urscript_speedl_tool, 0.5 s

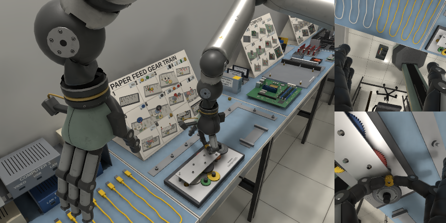R 107 572 632, 0 100 0, -31 0 95, 11, tips 0 -17 129, 23 90 139, 0 12 130, -23 88 140. L -115 306 285, 0 100 0, 49 0 87, 126, tips 0 76 145, 23 -74 147, 0 -74 147, -23 -74 147. Base. Camera 1426, -3 55 84, 100 5 0

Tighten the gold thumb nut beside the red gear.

speedl(in_tool([-0.003, -0.001, -0.001, 0.00, 0.00, 1.75]), a=5) # right
rq_move(255) # right
set_thumb([0.000, 0.000, 0.000]) # right
set_index([0.000, 0.000, 0.000]) # right
set_middle([0.000, 0.000, 0.000]) # right
set_ring([0.000, 0.002, -0.003]) # right
speedl(in_tool([0.000, 0.000, 0.000, 0.00, 0.00, 0.00]), a=5) # left
rq_move(0) # left
set_thumb([0.000, 0.000, 0.000]) # left
set_index([0.000, 0.000, 0.000]) # left
set_middle([0.000, 0.000, 0.000]) # left
set_ring([0.000, 0.000, 0.000]) # left
set_base([0.000, 0.000, 0.000])
